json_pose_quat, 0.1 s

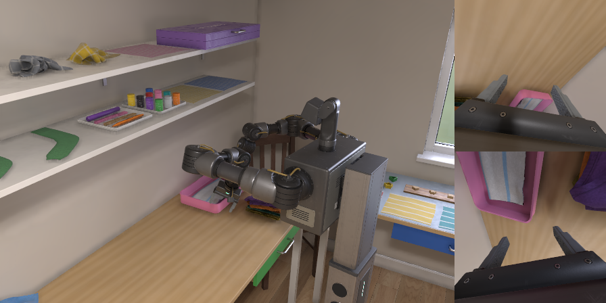R 615 -135 187, 26 30 -92, -82 -44 -37, 90. L 492 88 188, 43 -4 -90, 81 45 37, 90. Base. Camera -555 1403 1152, 57 -73 -38, -79 -62 2
{"right": {"position": [0.615, -0.135, 0.187], "rotation": [0.196, -0.848, 0.490, -0.038], "gripper": 0.090}, "left": {"position": [0.492, 0.088, 0.188], "rotation": [0.198, 0.515, 0.828, 0.101], "gripper": 0.090}, "base": [0.000, 0.000, 0.000]}

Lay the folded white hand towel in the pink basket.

{"right": {"position": [0.616, -0.136, 0.186], "rotation": [0.197, -0.848, 0.490, -0.037]}, "left": {"position": [0.494, 0.087, 0.187], "rotation": [0.197, 0.515, 0.828, 0.101]}, "base": [-0.041, -0.001, 0.067]}
